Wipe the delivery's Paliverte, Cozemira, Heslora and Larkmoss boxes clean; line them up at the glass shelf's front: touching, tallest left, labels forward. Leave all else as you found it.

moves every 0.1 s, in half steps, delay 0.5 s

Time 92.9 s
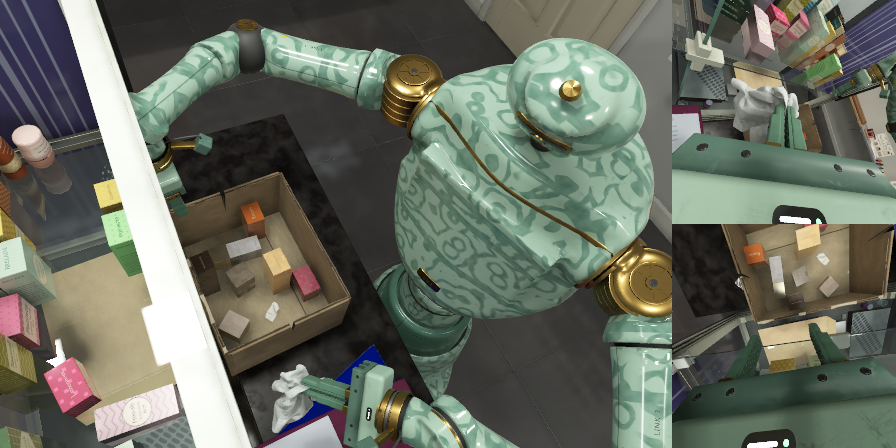C560 R450702379508600504546500411067e479661439 L509692292416541535506443582003e623678247

R545582491491490514500e510522510
R532566494492492511496 Le500492498
R519544498494494507500
R508522500
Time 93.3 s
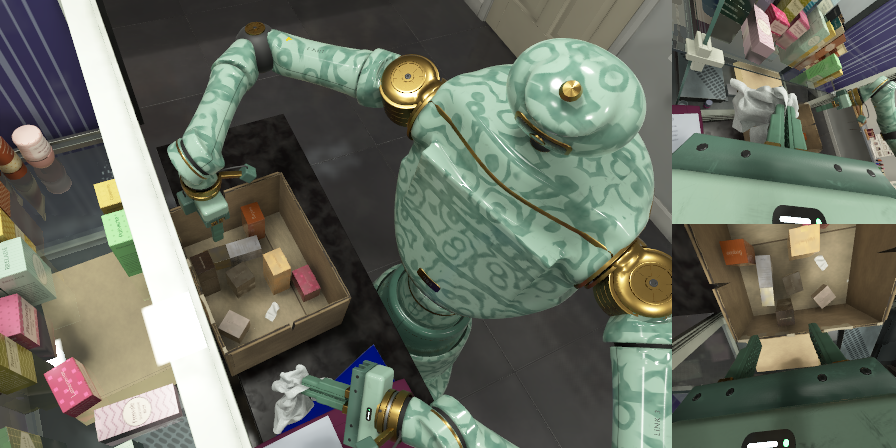C560 R463721376497600497553499415067e483668447 L509692292416541535506443582003e623678247

hold
hold
hold
hold
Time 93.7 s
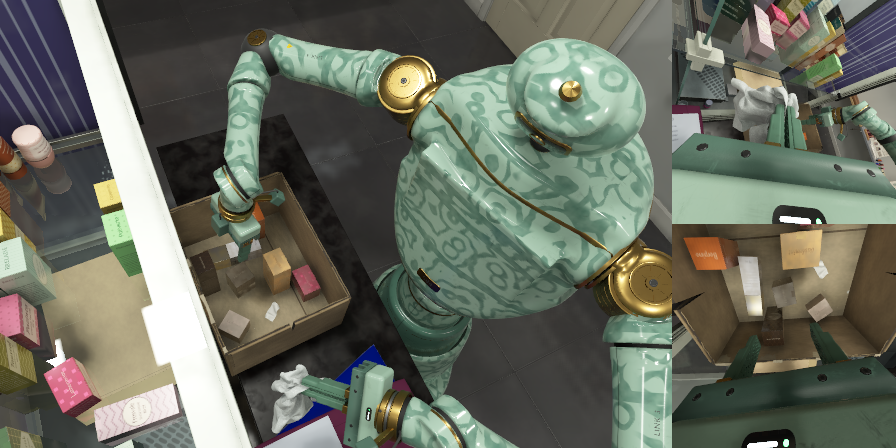C560 R472738374487599491559500419069e486673450 L509692292416541535506443582003e623678247

hold
hold
hold
R500500500
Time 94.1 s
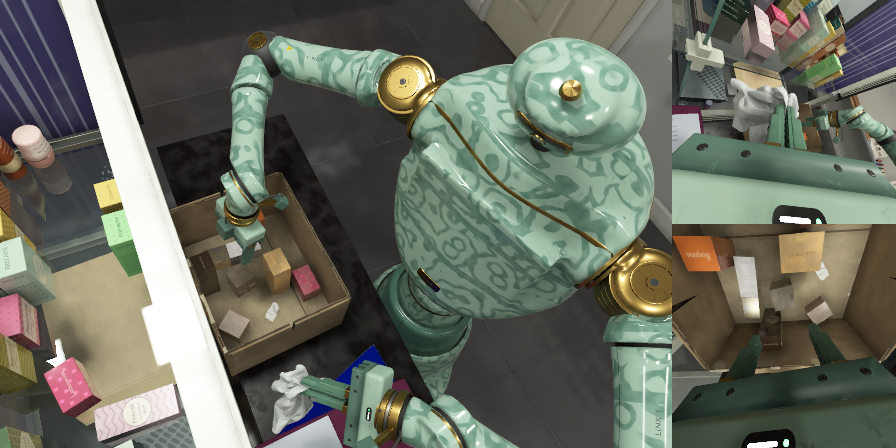C560 R473741374486598490560500420066e486674450 L509692292416541535506443582003e623677247

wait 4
R502510498
R505526497
R507556497
R505582497
R502600500
R502604502
R504602503
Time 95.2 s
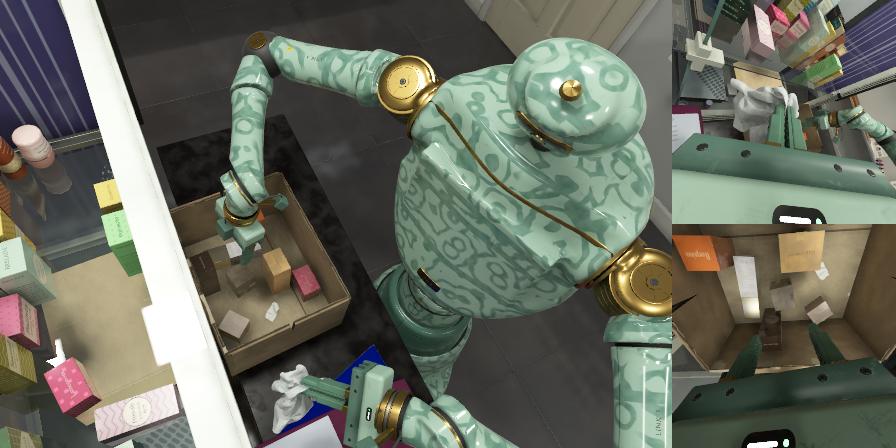C560 R473742374486598490560500420066e486674450 L509691292416541535506443582003e623677247

R504596501
R502578500
R502554500
R500530500
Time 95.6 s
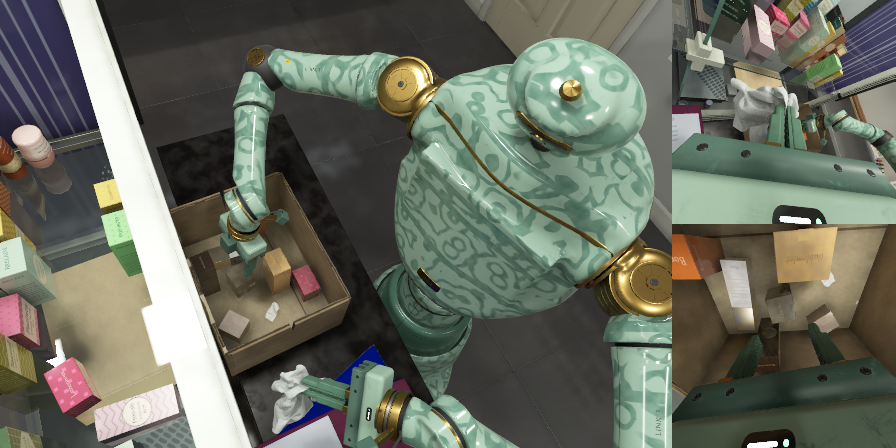C560 R474757373486599490560500420066e487681447 L509692292416541535506443582003e623677247

R500516502
R500506500
hold
hold
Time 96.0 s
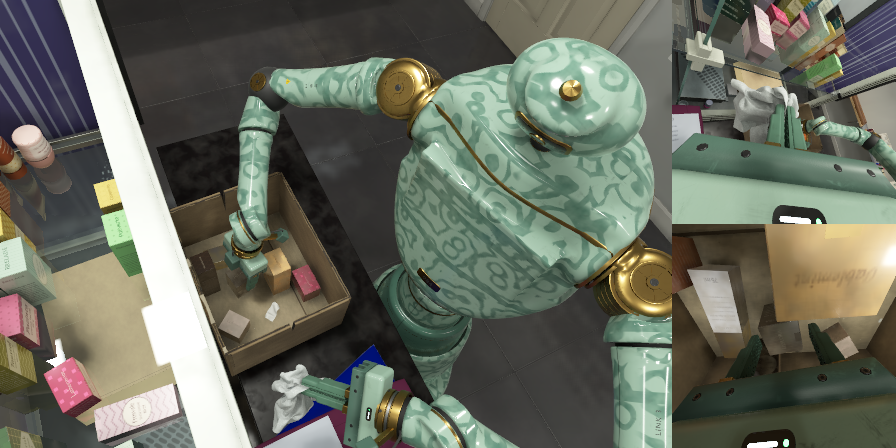C560 R474777373487599490560500420066e489691442 L509692292416541535506443582003e623677247

R500498500500500500472
hold
hold
hold
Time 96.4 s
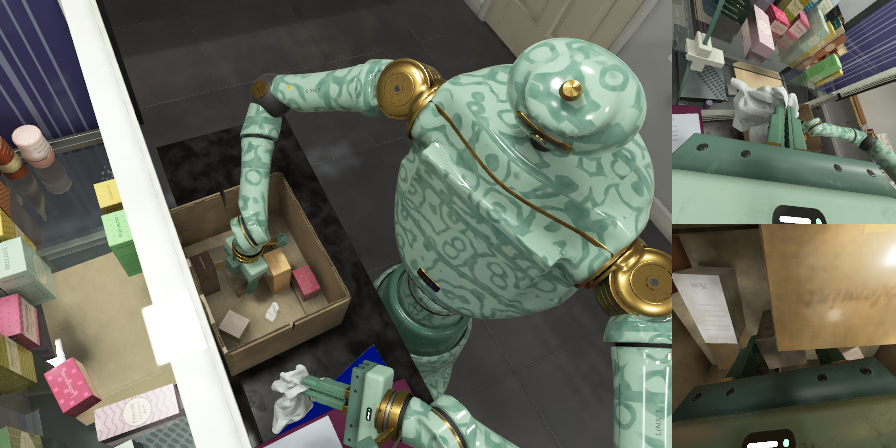C560 R474782373486599490560500420066e490693441 L509691292416541535506443582003e623677247

hold
hold
R502490500
R502478500
